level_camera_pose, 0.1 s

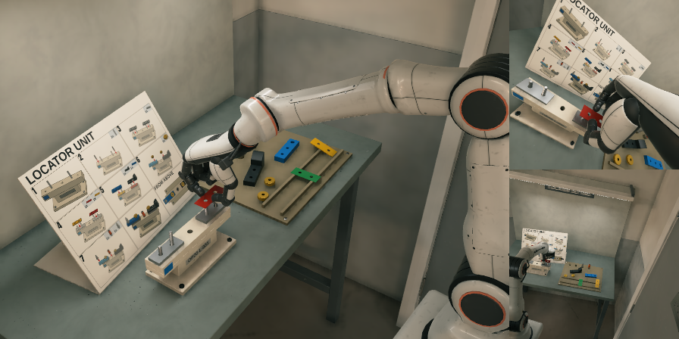R -103 764 951, -1 100 2, -83 -2 55, 10, tips 25 43 154, 26 87 156, 9 62 98, -14 58 87, -30 56 79. Camera 882, 0 58 81, 100 0 0
R474691488499600502417498555010t500500500i500500500m500500500r500500500l500500500

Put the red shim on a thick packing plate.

R474691488499600502417498555000t500503499i500497499l501500500
